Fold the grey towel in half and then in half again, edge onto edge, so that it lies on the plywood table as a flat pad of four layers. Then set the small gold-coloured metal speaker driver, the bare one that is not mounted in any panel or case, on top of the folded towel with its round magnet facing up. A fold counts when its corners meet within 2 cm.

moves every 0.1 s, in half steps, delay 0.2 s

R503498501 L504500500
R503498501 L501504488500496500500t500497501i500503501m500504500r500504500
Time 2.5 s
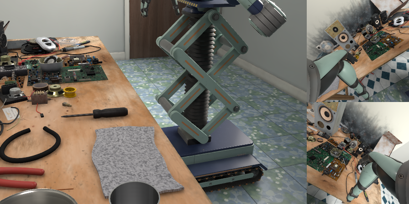C524 R446533607500600500404500470096t515488623i521606624m504606625r487607622e453501693 L507541525499600500595501530096t515512623i521394624m504394625r487393622e596543516

L498512465500488500500t500493501i500507501m500507500r500507500
L494522440498482501500t500490501i500510501m500510500r500510500
L488530421498476501500t500489500i500510500m500510500r500510500
L486536408498472501500t500490500i500510500m500511500r500511500
L487536405496470502500t500490500i500510500m500511500r500511500
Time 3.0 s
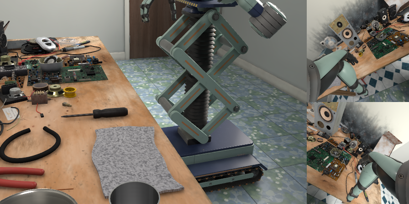C524 R446533607500600500404500470096t515488623i521606624m504606625r487607622e453501693 L506544518499600500593501538088t515505624i521402626m504401625r488400622e597544517

L487536405496470502500t500490500i500510500m500511500r500511500
L485534406496470502500t500489500i500510500m500511500r500510500
L485534406496470502500t500499500i500502500m500503500r500505500e485454479
L488534407496470502500t500490499i500505499m500502499r500505500e481446476
L490534411496472502500t499500500i500502500m500502500r500501500e476438474
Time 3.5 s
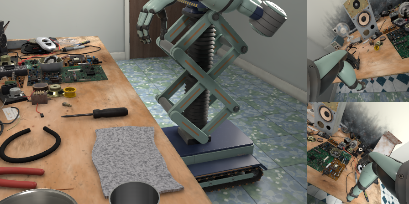C524 R446533607500600500404500470096t515488623i521606624m504606625r487607622e453501693 L501554492499600499579501562055t515489624i521418626m504419625r488418622e596543516

L488532416497472504500t500497500i500505500m500505500r500504500
L493528425497474504500t500499500i500501500m500500501
L504522437498478501500t501483498i500508499m500503500r500502500e467462483
L508516446498482501500t500499500i500501500m500501500e461492489
L503516453496484502500t500499500i500501500
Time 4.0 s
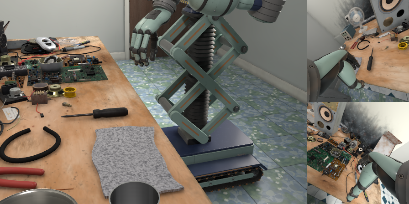C524 R445533607500600500404500470096t515488623i521606624m504606625r487607622e453501693 L496564466499600498558502581045t515483624i521424625m504422625r488424622e592532511

L497520445496482502500t500506501i500497501m500501500
L489526427497478504500
L483536414497474504500i500499500
L482540413498472501500t500501500
L485536422497474499500
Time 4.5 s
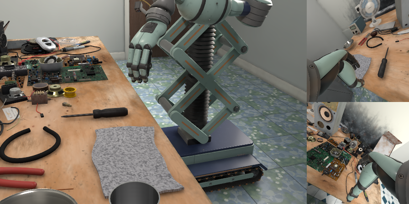C524 R446533607500600500404500470096t515488623i521606624m504606625r487607622e453501693 L493570447498600496542504591041t515481624i521424626m504425625r488424622e582535510

L487526439496478500500
L491518462496484502500
L497510486
hold
L504500507500500500500
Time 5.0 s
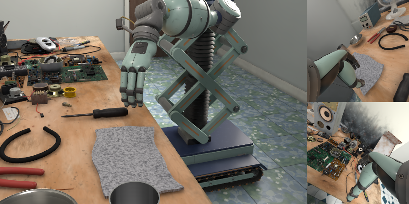C524 R445533607500600500404500470096t515488623i521606624m504606625r487607622e453501693 L489577429499600495522505597042t515482624i521425625m504425625r488424622e559541512

hold
L505500504
hold
hold
L507500505
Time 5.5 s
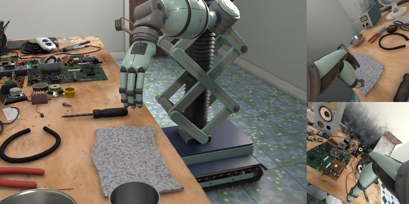C524 R445533607500600500404500470096t515488623i521606624m504606625r487607622e453501693 L489577430499600495523505597042t515482624i521425625m504425625r488424622e558541513

hold
hold
hold
L504502503500496500500
L500510504498490501500
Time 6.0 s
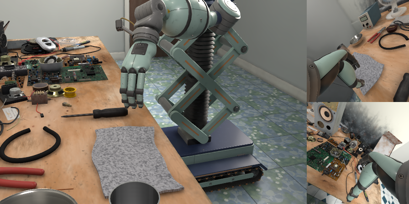C524 R446533607500600500404500470096t515488623i521606624m504606625r487607622e453501693 L489578430499600495523505597042t515482624i521425625m504425625r488424622e558541513

L496520506498484501500
L495528507498478501500
L492532506496472500500
L491536509496470500500
L493536508496474500500
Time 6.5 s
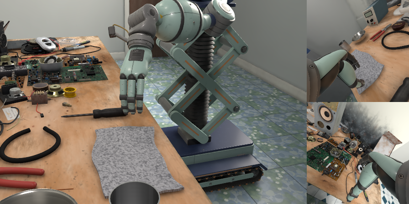C524 R446533607500600500404500470096t515488623i521606624m504606625r487607622e453501693 L488582430499600494511506599042t515482624i521425625m504425625r488424622e555543514

L495540507497478499500
L496538506498484501500
L499528507
L504518507
L506512508
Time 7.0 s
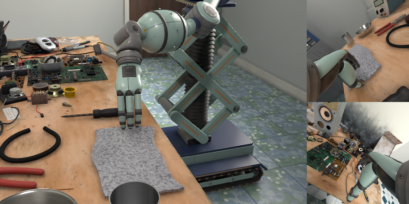C524 R445533607500600500404500470096t515488623i521606624m504606625r487607622e453501693 L484593431501600492488508599042t515482624i521425625m504425625r488424622e544545518

L506508508
L505506506
L505504506
L507504505
L507504505
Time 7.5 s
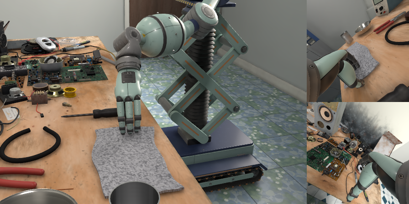C524 R445533607500600500404500470096t515488623i521606624m504606625r487607622e453501693 L484597431501600492488508599042t515482624i521425625m504425625r488424622e542546519

hold
hold
hold
L507502505
L507504505
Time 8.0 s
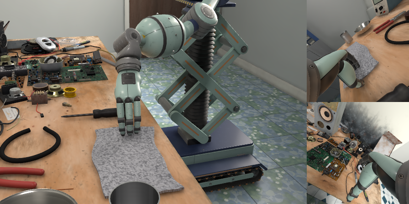C524 R446533607500600500404500470096t515488623i521606624m504606625r487607622e453501693 L484597431501600492488508599042t515481624i521425625m504425625r488424622e542546519

hold
L507506505
hold
hold
hold
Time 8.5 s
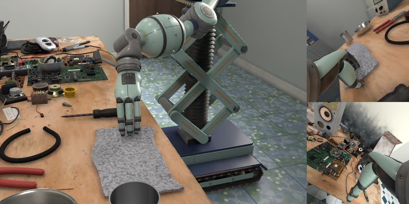C524 R446533607500600500404500470096t515488623i521606624m504606625r487607622e453501693 L484597431501600492488508599042t515482624i521425625m504425625r488424622e542546519

Lt500497500i500503500m500503500r500503500
Lt500495500i500505500m500505500r500505500
Lm500505500r500505500
Li500505500m500505500r500505500
Lt500495500i500505500m500505500r500505500
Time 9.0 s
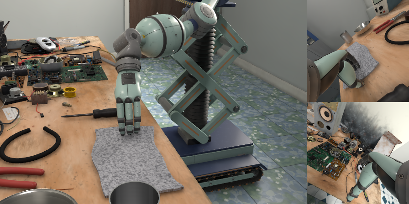C524 R446533607500600500404500470096t515488623i521606624m504606625r487607622e453501693 L484597431500600492488508599038t515481624i521428625m504428625r488428622e541546519

Lt500495500i500505500m500505500r500505500
Lt501494500i500505500m500505500r500505500
Lt501493500i500505500m500505500r500505500
Li500506500m500506500r500505500
Lt500493500i500506500m500506500r500505500
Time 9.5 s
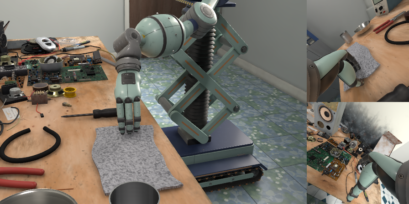C524 R446533607500600500404500470096t515488623i521606624m504606625r487607622e453501693 L483597431500600492488508599030t514479625i521434626m504434626r488435622e541546519

L508508507t500493500i500506500m500506500r500505500
Lt500493500i500507500m500506500r500505500
Lt500493499i500507499m500506499r500505500
Lt500493499i500508499m500506499r500505500
Lt500493499i500507499m500501499r500505500
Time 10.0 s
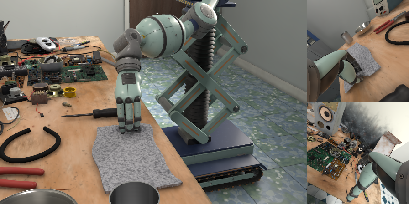C524 R446533607500600500404500470096t515488623i521606624m504606625r487607622e453501693 L484597430501600491488509599013t515469625i521441626m504441626r488443622e542546519

Li500503499r500506500
L507508510t500492498i500507498m500504499
Lt501486495i499511496m500506498
Lt501481493i499515494m500508497
L506508508502500499500t501481493
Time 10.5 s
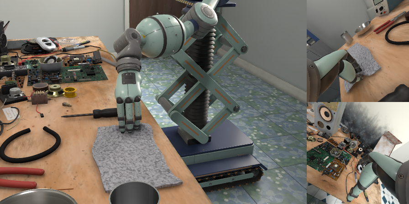C524 R446533607500600500404500470096t515488623i521606624m504606625r487607622e453501693 L484597430501600491488509599008t516466625i521443627m504443626r488451622e542546519

Li499514495
hold
hold
L505494513
L501478520r500501500
